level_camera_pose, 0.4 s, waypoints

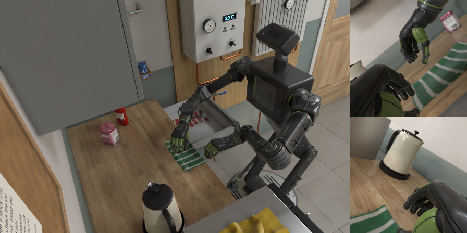R -53 1019 989, -2 89 -45, -44 -41 -79, 35, tips 15 22 124, 21 72 125, 4 72 125, -12 73 122, -27 75 110. L 82 1048 975, -54 83 -12, 81 55 18, 21, tips 15 -29 124, 21 -65 125, 4 -65 125, -12 -65 122, -28 -67 109. Base. Camera 2002, -6 62 78, 100 9 0
R487755497498589455456459421035t500500500i500500500m500500500r500500500l500500500 L521762494446583488581555518021t500500500i500500500m500500500r500500500l500500500 B500500500

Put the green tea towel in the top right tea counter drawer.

R487756512489593465443465426040t500497500i500503500m500503500r500503500l500503500 L519761493452587489585549519030t500506500i500494500m500494500r500494500l500494500
